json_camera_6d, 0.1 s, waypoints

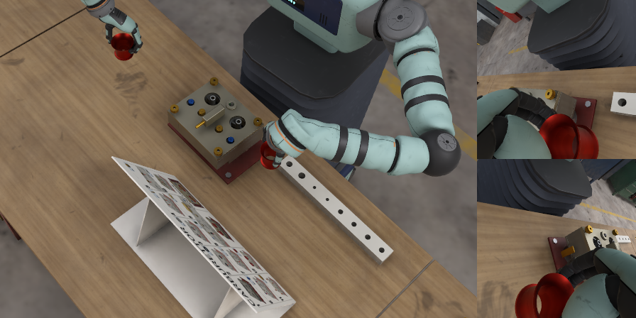R -283 -281 1516, -22 52 82, 95 30 6, 41, tips 12 13 105, 18 66 105, 3 66 105. L 75 -13 1366, -13 63 76, 18 77 -61, 41, tips 13 -12 104, 18 -66 105, 3 -65 105. Base. Camera 2143, 6 -50 -86
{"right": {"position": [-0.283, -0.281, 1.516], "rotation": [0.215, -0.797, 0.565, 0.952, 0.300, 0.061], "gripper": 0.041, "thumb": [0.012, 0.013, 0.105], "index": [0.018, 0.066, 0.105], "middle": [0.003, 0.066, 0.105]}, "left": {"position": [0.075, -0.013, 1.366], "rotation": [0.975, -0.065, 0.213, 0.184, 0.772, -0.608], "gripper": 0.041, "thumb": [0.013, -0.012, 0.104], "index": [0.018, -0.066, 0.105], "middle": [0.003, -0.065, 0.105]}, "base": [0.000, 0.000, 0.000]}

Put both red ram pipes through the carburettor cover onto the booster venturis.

{"right": {"position": [-0.274, -0.282, 1.507], "rotation": [0.220, -0.802, 0.555, 0.958, 0.286, 0.033], "gripper": 0.027, "thumb": [0.013, 0.023, 0.103], "index": [0.017, 0.059, 0.105], "middle": [0.003, 0.063, 0.105]}, "left": {"position": [0.066, -0.030, 1.372], "rotation": [0.975, -0.064, 0.213, 0.183, 0.775, -0.605], "gripper": 0.027, "thumb": [0.014, -0.022, 0.103], "index": [0.018, -0.058, 0.104], "middle": [0.004, -0.062, 0.104]}, "base": [0.000, 0.000, 0.000]}
